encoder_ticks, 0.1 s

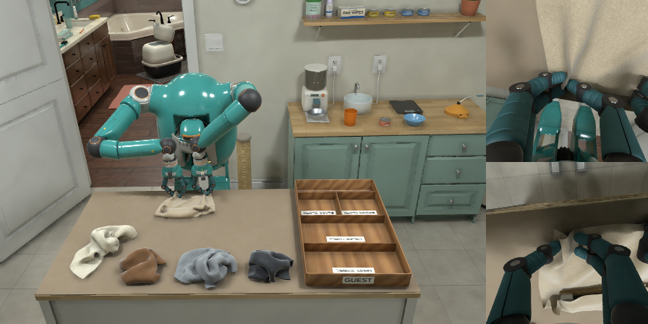R joints 77 45 -68 123 70 -91 4, 351 -68 817, 0 4 -100, 5 100 4, 18, tips 0 -17 144, 12 18 146, -12 18 147. L joints 123 37 -118 122 -92 50 22, 337 58 814, 0 4 -100, 12 -99 -4, 0, tips 0 7 142, 12 -9 144, -12 -9 144. Torso joints 445. Base. Camera 1991 280 1878, -87 -3 -48, -1 100 -3
2920,2558,1278,3446,2849,1012,2098,18,0,-17,144,12,18,146,-12,18,147,3443,2468,711,3434,1004,2614,2299,0,0,7,142,12,-9,144,-12,-9,144,445,0,0,2048

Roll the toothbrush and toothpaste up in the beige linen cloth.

2918,2558,1276,3444,2848,1013,2097,1,0,-7,141,12,8,144,-12,8,144,3441,2468,710,3433,1003,2613,2298,6,0,11,145,12,-11,145,-12,-12,145,445,0,0,2048
